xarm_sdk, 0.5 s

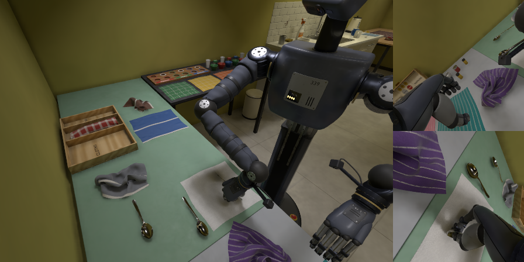R 422 -43 20, -51 -12 -85, 78 -48 -40, 0, tips 16 38 123, 24 47 125, 6 55 123, -11 43 56, -22 42 50. L 482 251 188, 17 0 -99, -95 27 -16, 60, tips 15 -10 124, 21 -84 126, 4 -84 125, -12 -84 121, -27 -87 109. Base. Camera 890 148 732, -59 -53 -61, -68 74 2
right.set_servo_cartesian([421.9, -43.1, 19.8, -155.0, 19.5, 67.5])
right.set_gripper_position(0)
right.move_thumb(15.9, 37.9, 122.9)
right.move_index(23.8, 47.4, 124.8)
right.move_middle(5.9, 54.7, 122.9)
right.move_ring(-10.5, 43.3, 55.6)
right.move_little(-21.7, 41.8, 50.5)
left.set_servo_cartesian([481.8, 251.1, 187.6, -170.5, 2.6, -105.5])
left.set_gripper_position(529)
left.move_thumb(15.1, -9.6, 124.5)
left.move_index(21.0, -84.2, 125.7)
left.move_middle(4.2, -84.5, 125.4)
left.move_ring(-12.4, -84.4, 121.3)
left.move_little(-27.5, -86.9, 109.1)
base.move(0.0, 0.0, 0.0)

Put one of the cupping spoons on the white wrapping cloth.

right.set_servo_cartesian([422.0, -43.8, 23.3, -157.6, 17.6, 67.4])
right.move_thumb(15.7, 35.6, 123.0)
right.move_index(23.6, 49.4, 125.1)
right.move_middle(6.0, 56.9, 123.1)
right.move_ring(-10.3, 43.1, 55.9)
right.move_little(-21.2, 41.8, 50.3)
left.set_servo_cartesian([481.8, 250.9, 187.7, -170.6, 2.6, -105.5])
left.set_gripper_position(531)
left.move_thumb(15.2, -9.5, 124.5)
left.move_index(21.0, -84.4, 125.7)
left.move_middle(4.3, -84.8, 125.3)
left.move_ring(-12.4, -84.4, 121.2)
left.move_little(-27.8, -87.3, 109.0)
